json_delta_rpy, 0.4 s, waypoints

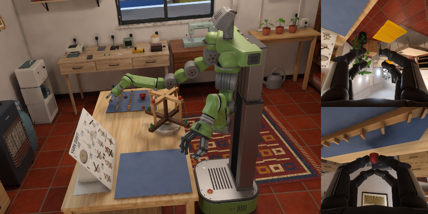R 846 -297 66, 68 -26 -68, 35 94 0, 16, tips 18 -17 146, 18 16 146, -18 6 143, -18 -8 143. L 354 662 255, 54 47 -70, -66 75 0, 37, tips 18 26 146, 18 -26 147, -18 -26 146, -18 26 146. Base. Camera 467 1594 1032, 0 -87 -50, -100 5 -7

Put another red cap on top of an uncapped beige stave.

{"right": {"position": {"x": 0.1, "y": 0.8, "z": 100.2}, "grip": 0.01, "thumb": {"thumb_x": 0.0, "thumb_y": 7.2, "thumb_z": -2.4}, "index": {"index_x": 0.0, "index_y": -9.6, "index_z": -4.0}, "middle": {"middle_x": 0.0, "middle_y": -1.4, "middle_z": -1.0}, "ring": {"ring_x": 0.0, "ring_y": 1.9, "ring_z": -0.9}}, "left": {"position": {"x": -0.4, "y": -0.2, "z": 100.2}, "rotation": {"roll": -0.1, "pitch": 0.0, "yaw": 0.0}, "thumb": {"thumb_x": 0.0, "thumb_y": -0.6, "thumb_z": 0.0}, "index": {"index_x": 0.0, "index_y": 0.5, "index_z": -0.1}, "middle": {"middle_x": 0.0, "middle_y": 0.5, "middle_z": -0.1}, "ring": {"ring_x": 0.0, "ring_y": 0.1, "ring_z": 0.0}}, "base": {"forward": 0.0, "left": -0.1, "turn_left": 0.0}}
